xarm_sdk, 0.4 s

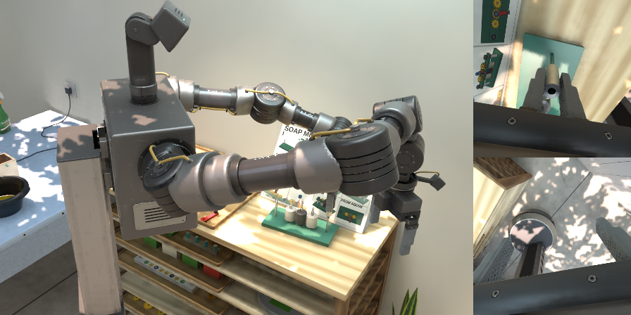R 533 -353 373, 0 0 -100, 0 -100 0, 110. L 651 102 128, 0 0 -100, -72 -70 0, 19. Base. Camera -66 -1075 1029, 27 84 -47, 95 -30 2
right.set_servo_cartesian([532.5, -353.4, 372.9, -180.0, 0.1, 0.0])
right.set_gripper_position(850)
left.set_servo_cartesian([651.1, 102.1, 128.0, -180.0, 0.0, -45.8])
left.set_gripper_position(147)
base.move(0.0, 0.0, 0.0)

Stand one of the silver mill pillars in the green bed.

right.set_servo_cartesian([532.5, -353.3, 372.9, -180.0, 0.1, 0.0])
left.set_servo_cartesian([650.9, 101.8, 122.6, -180.0, 0.0, -45.8])
left.set_gripper_position(71)
base.move(0.3, 0.0, 0.0)
